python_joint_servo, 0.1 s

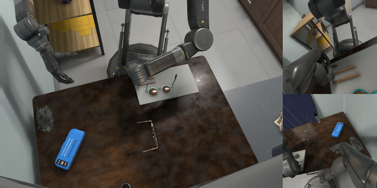R joints 49 59 -45 99 -89 63 -134, 478 -217 184, -29 68 -68, 93 4 -36, 96, tips 15 -12 123, 21 106 124, 4 106 125, -13 107 122, -28 104 102. L joints 55 16 -67 74 89 -99 -94, 376 43 26, -5 9 -100, 86 51 0, 5, tips 18 -33 106, 18 -62 108, 7 -44 74, -10 -40 66, -21 -39 60. Torso joints 294. Base. Camera 966 149 1019, -44 -6 -89, -16 99 1
right.servo_j([0.852, 1.029, -0.792, 1.727, -1.550, 1.099, -2.334])
right.gripper.move(0.096)
right.move_thumb(0.015, -0.012, 0.123)
right.move_index(0.021, 0.106, 0.124)
right.move_middle(0.004, 0.106, 0.125)
right.move_ring(-0.013, 0.107, 0.122)
right.move_little(-0.028, 0.104, 0.102)
left.servo_j([0.955, 0.271, -1.170, 1.294, 1.547, -1.731, -1.634])
left.gripper.move(0.005)
left.move_thumb(0.018, -0.033, 0.106)
left.move_index(0.018, -0.062, 0.108)
left.move_middle(0.007, -0.044, 0.074)
left.move_ring(-0.010, -0.040, 0.066)
left.move_little(-0.021, -0.039, 0.060)
torso.move(0.294)
base.move(0.000, 0.000, 0.000)

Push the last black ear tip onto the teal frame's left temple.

left.servo_j([0.939, 0.263, -1.179, 1.266, 1.531, -1.712, -1.660])
left.move_ring(-0.010, -0.040, 0.065)
left.move_little(-0.022, -0.039, 0.060)
